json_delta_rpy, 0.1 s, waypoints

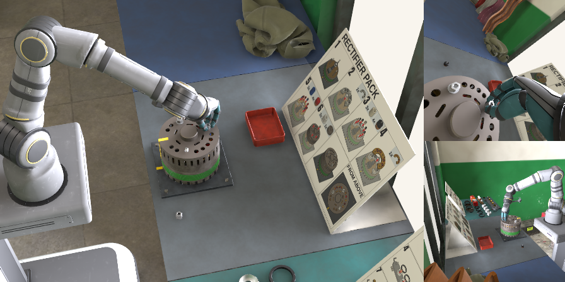R 495 7 132, 0 0 -100, 75 66 0, 6, tips 12 31 104, 20 48 105, 5 50 105. Base. Camera 315 -1001 1279, 12 64 -76, 98 -21 -2

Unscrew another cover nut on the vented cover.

{"arm": {"position": {"x": 1.5, "y": 0.3, "z": -0.3}, "rotation": {"roll": 0.1, "pitch": 0.3, "yaw": 29.6}, "grip": 0.01, "thumb": {"thumb_x": 0.9, "thumb_y": 16.7, "thumb_z": -6.5}, "index": {"index_x": -1.8, "index_y": -8.6, "index_z": -3.5}, "middle": {"middle_x": -0.4, "middle_y": -8.6, "middle_z": -4.1}}, "base": {"forward": 0.1, "left": -0.5, "turn_left": 0.0}}
